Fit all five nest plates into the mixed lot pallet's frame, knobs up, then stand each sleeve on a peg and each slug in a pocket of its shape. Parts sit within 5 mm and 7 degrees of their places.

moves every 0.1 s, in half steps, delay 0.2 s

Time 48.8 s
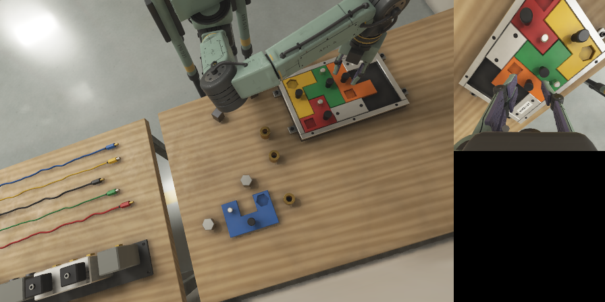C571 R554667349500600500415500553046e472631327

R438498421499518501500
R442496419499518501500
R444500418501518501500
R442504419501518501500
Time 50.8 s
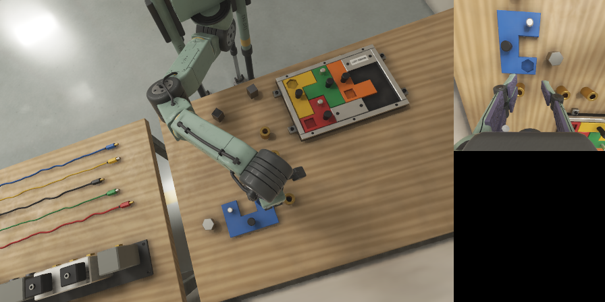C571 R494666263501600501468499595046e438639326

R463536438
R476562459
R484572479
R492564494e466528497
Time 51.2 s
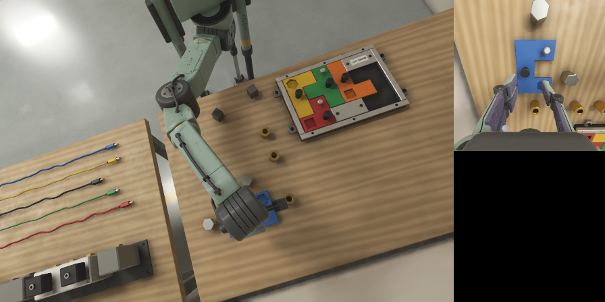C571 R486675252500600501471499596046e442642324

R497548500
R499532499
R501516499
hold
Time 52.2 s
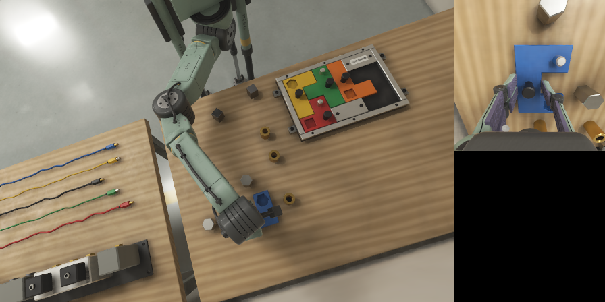C571 R485685251500600501471499596046e438648323

R503500500500500500462
hold
R500500500
hold
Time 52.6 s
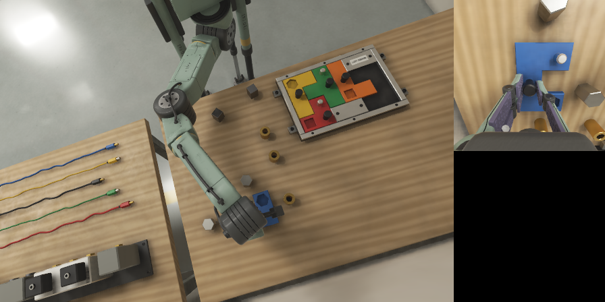C571 R486684251500600501471499596022e438648323

hold
hold
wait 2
R500484500
R500462500
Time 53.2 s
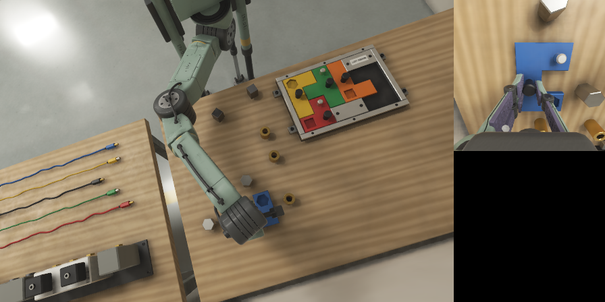C571 R486684251500600501471499596021e438648323

R500434503
R504416504
R518416518499498501500e531454511
R537434534499494501500
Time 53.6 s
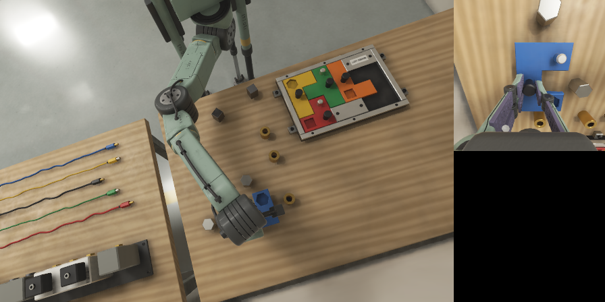C571 R487672251500600501471499596021e443642324

R551464548500488500500
R563486561501482499500e493492504
R566500567501476501500
R566500569501474501500
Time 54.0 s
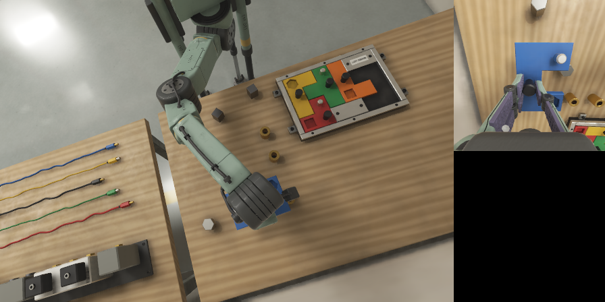C571 R497663261500600500463500593021e444637326

R569502572501470499500e500500500
R568500571501468499500
R565498568501466499500
R566500569503466500500
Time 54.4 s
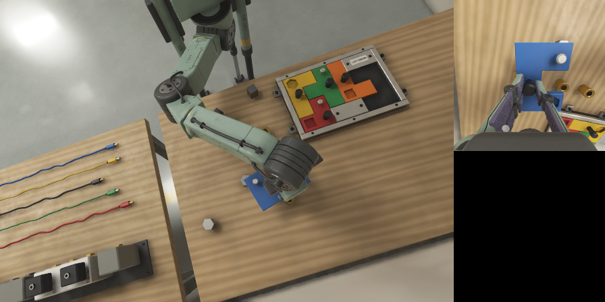C571 R513664278500600500441500581021e444637326

R568498571501464501500e527496496
R566496569500464500500
R565496565501464499500
R562500562501464499500e537500497
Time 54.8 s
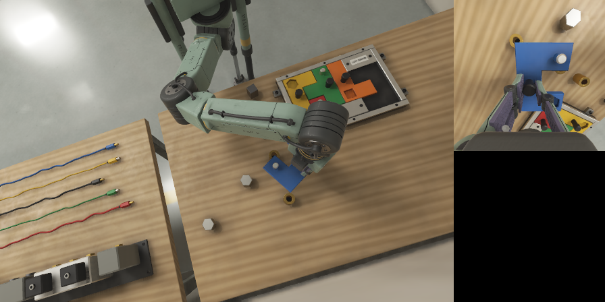C571 R526663291499600499424500565021e449637325

R559502562500464500500
R559500565500462500500
R563498564501462501500
R566498564501464501500e554496503
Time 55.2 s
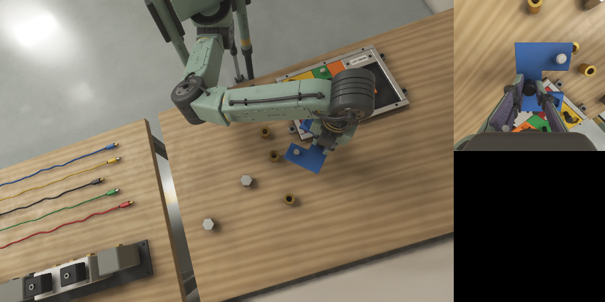C571 R539664305500600499409500542021e458637324

R568498568500464500500
R563496567500464500500
R565496565501464499500
R563498564501466499500e557496511
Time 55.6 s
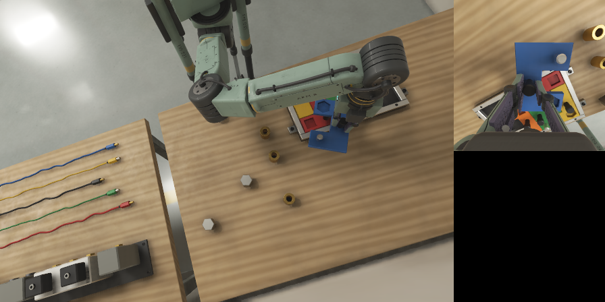C571 R553663319499600500401499516021e470637325

R566500567500466500500
R569500567500468500500
R572500567500470500500
R573502571499474499500e571496528
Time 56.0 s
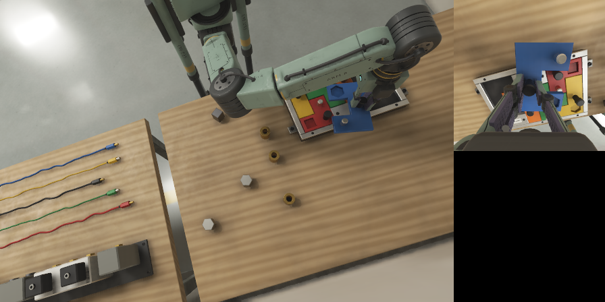C571 R567663333499600500400499491021e484636328

R569502572499476499500
R563504567501480499500
R559518560501488499500
R552532552500494500500e547508521
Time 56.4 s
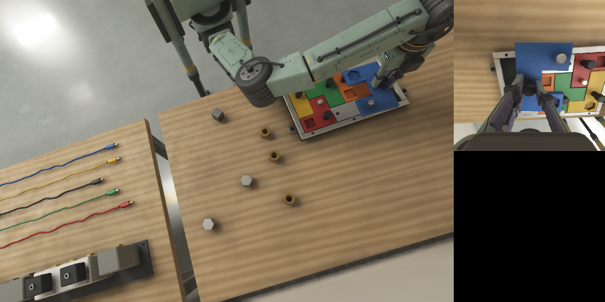C571 R582664347499600500404499473021e500636334

R531546534
R507550513
R497544500
R499528499
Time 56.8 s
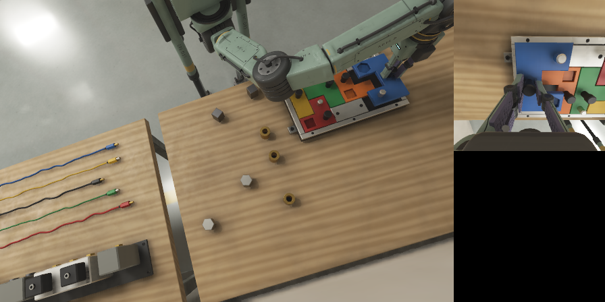C571 R589675355499600500404499470021e506640336

R500512500
hold
hold
hold
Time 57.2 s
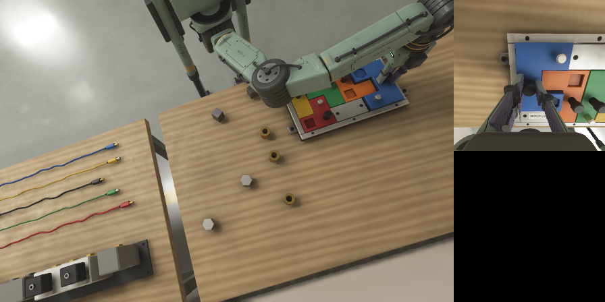C571 R589677355499600500404499470021e505642335

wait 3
R497500503
R499500504
hold
R499498501
hold
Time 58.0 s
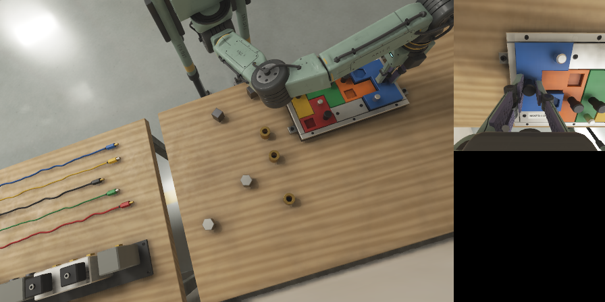C571 R589677355499600500404499470021e505642335

hold
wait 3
R501498499
R501498496
hold
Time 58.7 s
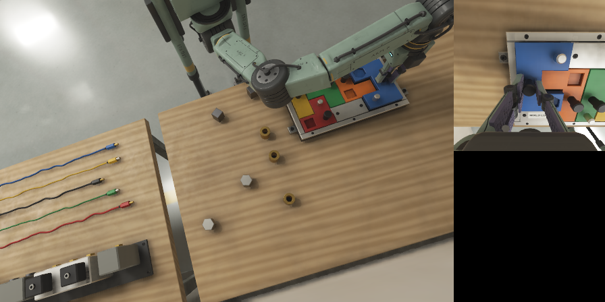C571 R589677356499600500404499470021e505642334

R500500500
R501502501
R501504501
R500504500
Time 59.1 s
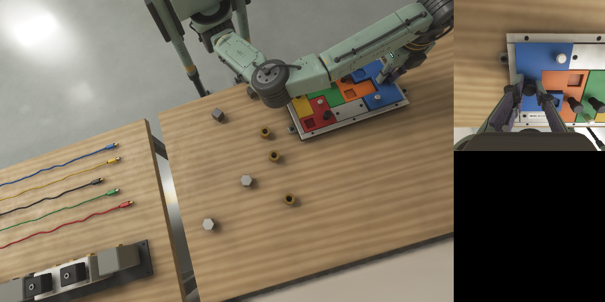C571 R589677355499600500404499471021e505643335

hold
hold
hold
hold
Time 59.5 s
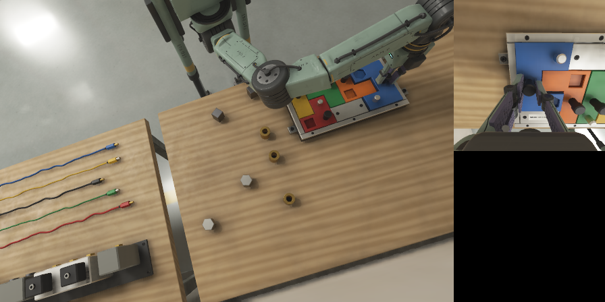C571 R589678355499600500404499470021e505643334

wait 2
R499502501
R499504501
R499506499
R500506497
R500506500
R500506500
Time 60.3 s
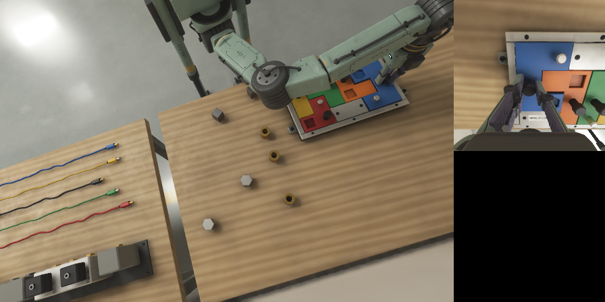C571 R589680355499600500404499470021e505644334

hold
hold
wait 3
R500502500500500500525
hold
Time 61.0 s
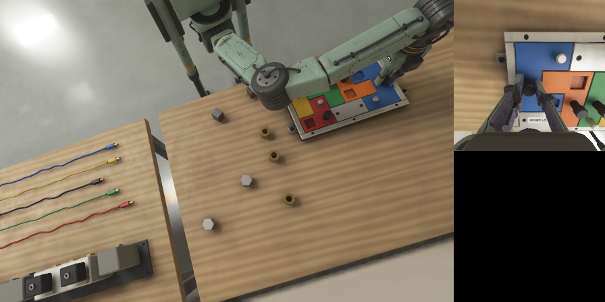C571 R589680355499600500404499470021e505644334

hold
hold
hold
hold
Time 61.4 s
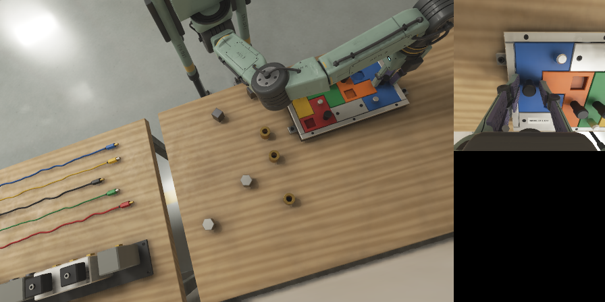C571 R589681355499600500404499470046e505644334

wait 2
R500484497e497486506
R500466494
R494442492
R483434483
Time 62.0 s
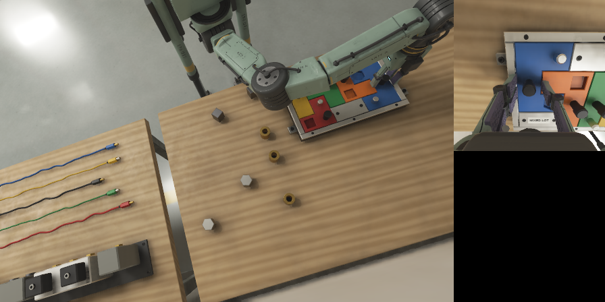C571 R589679355499600500404499471046e505642335

R463448463
R446476443500500500510e443488474
R438494432
R438498429
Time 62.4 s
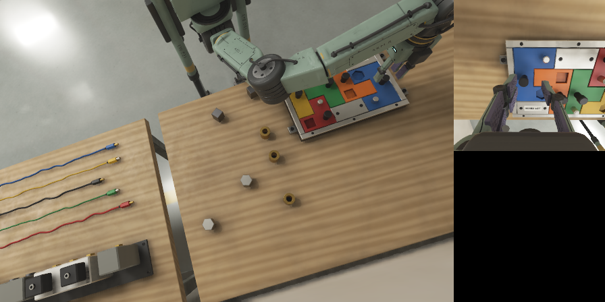C571 R582667347500600500404500470047e499638333

R441502432
R439504428e438506477
R441500426
R442496425e441490489
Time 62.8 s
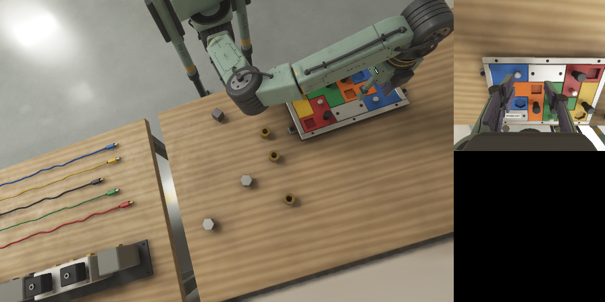C571 R570667334500600500404500470056e485639327

R441500426e435480494
R438502429
R435502429
R438500429e448504493
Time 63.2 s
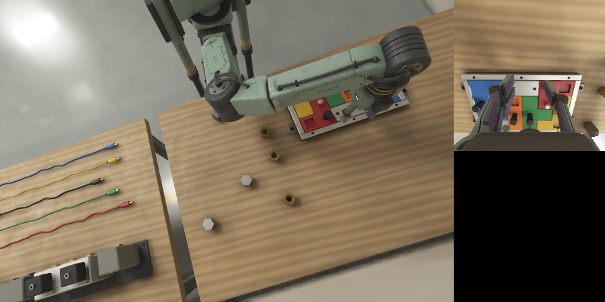C571 R556667316500600500405500470056e472637325

R438498429
R439498428
R439502428
R439504428e463504500
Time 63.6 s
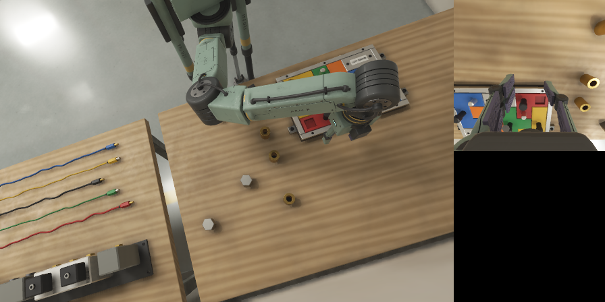C571 R544667303500600500404500470056e462639323

R438502429
R438502432
R438500432
R438500432
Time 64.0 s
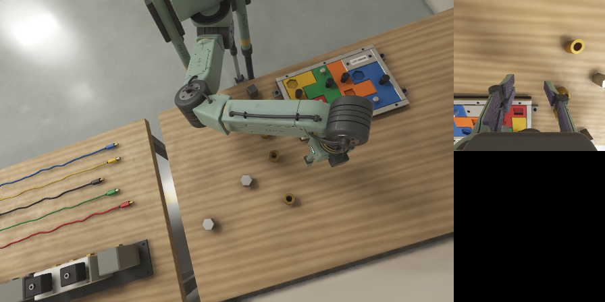C571 R531667288500600500404500470056e454640323

R442504433e483500503
R446516435
R461540449e482512499
R475566466e473512499
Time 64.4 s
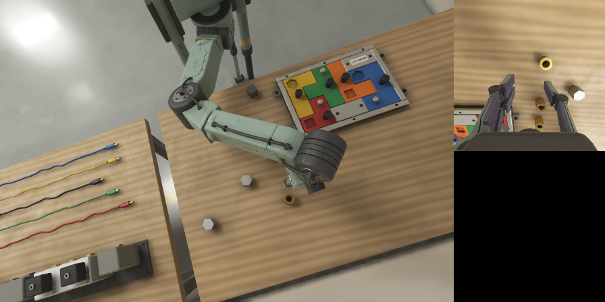C571 R518668273500600500404500470056e451642323

R486572483
R497560494
R501544499
R500526500e492508500
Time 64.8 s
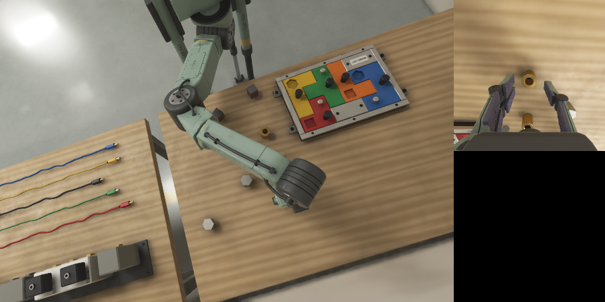C571 R513682267499600500404499470056e446646322

R500512500
hold
R500500500
hold
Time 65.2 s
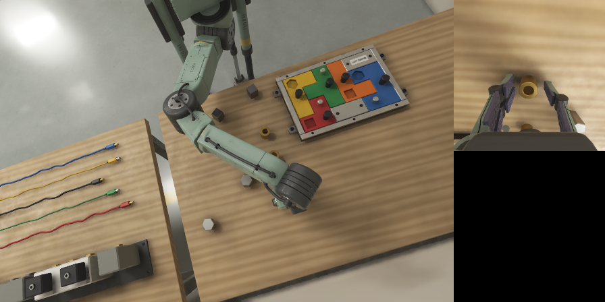C571 R513686267499600500404499470056e445647322

hold
R500500500500500500460
R500500500500500500460
R500500500500500500460
R500500500500500500460
R500500500500500500460
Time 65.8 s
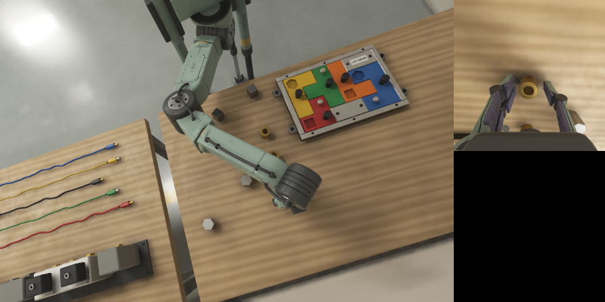C571 R513686267499600500404499470041e445647322

hold
hold
hold
hold
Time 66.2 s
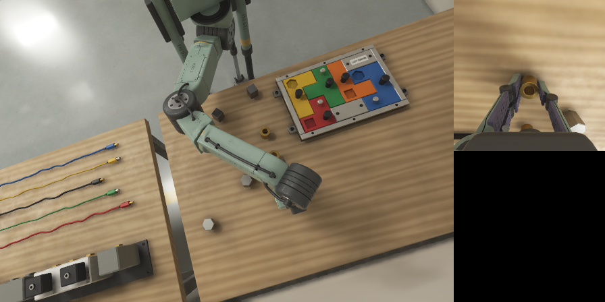C571 R513686267499600500404499470031e445647322

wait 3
R500486500
R501468499
R503442500
R504424504
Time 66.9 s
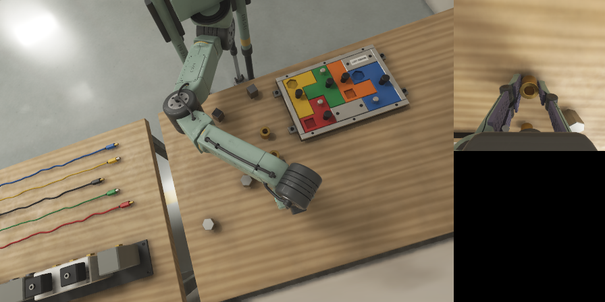C571 R513682266499600500404500470031e446646322

R516420518e524456513
R531430537
R548454554
R558478564
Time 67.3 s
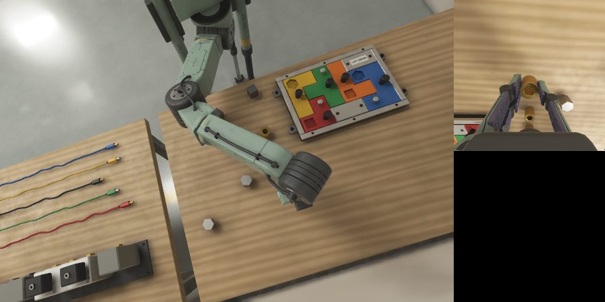C571 R516667270500600500404500470031e451638324

R562492565e518490504
R563496567
R566498569
R566498569e528494503
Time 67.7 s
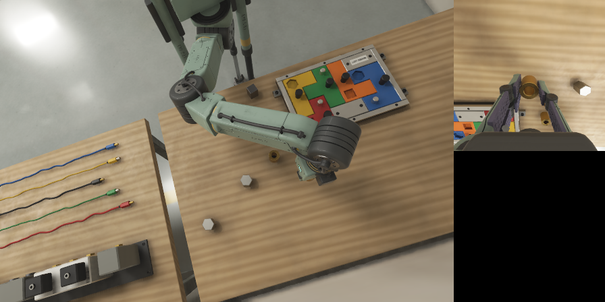C571 R531664286499600499404499470031e456636325

R563498567
R563498567
R565502568e538494504
R563504569
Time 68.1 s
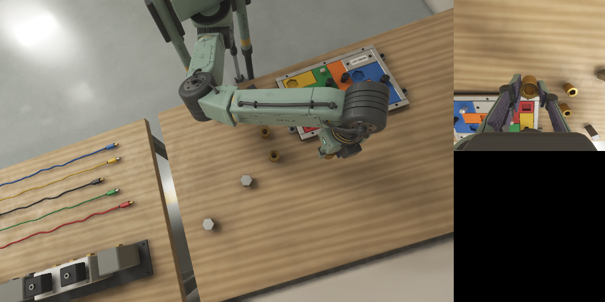C571 R545665301499600500404499471031e463635325

R562500571
R561498569e544492510
R562498568
R563498569
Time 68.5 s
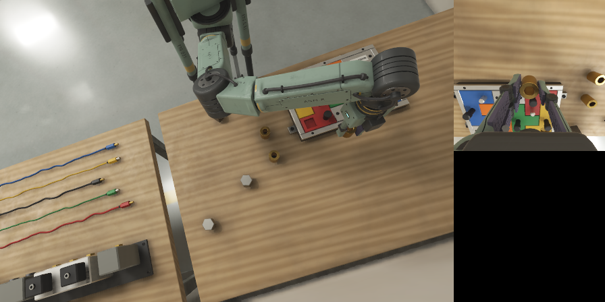C571 R558665315499600500404499471031e473633327

R565498571e557492517
R563498569
R563500567
R561508561
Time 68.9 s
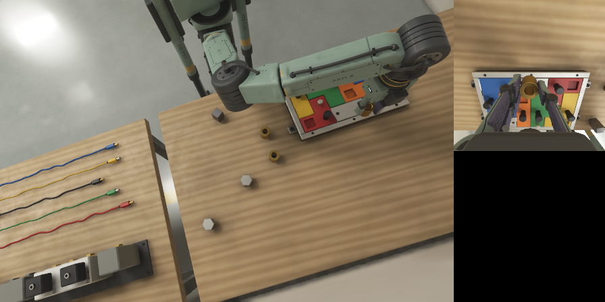C571 R571665329499600500404499470031e485631330

R544524544e535504513
R527538527
R510534510
R503524503
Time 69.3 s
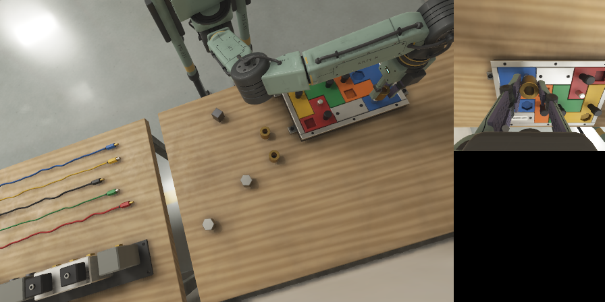C571 R580669339499600500404499470031e494633333

R499510501
R500504500
R500500500
hold
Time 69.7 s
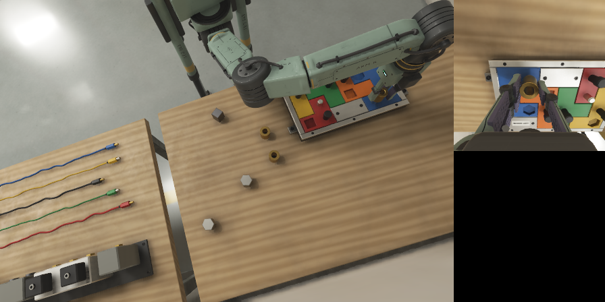C571 R581673339499600500404499470031e494635332

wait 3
R499500499
R497500500
R497504500
R499508501
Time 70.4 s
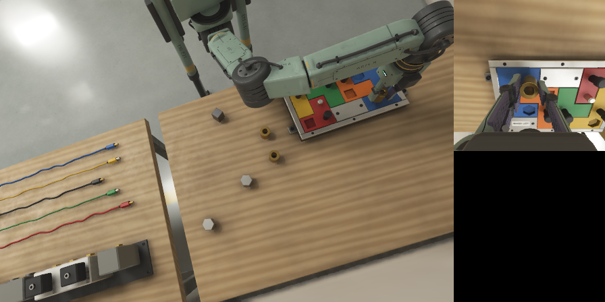C571 R580673339499600500404499470031e494635332

R499510501
R499508501
hold
hold
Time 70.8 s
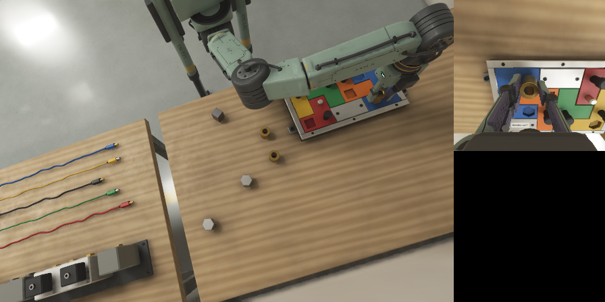C571 R580675339500600500404500470031e493636331

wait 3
R500502500
R500502497
R500504497
R500504500
R500508500
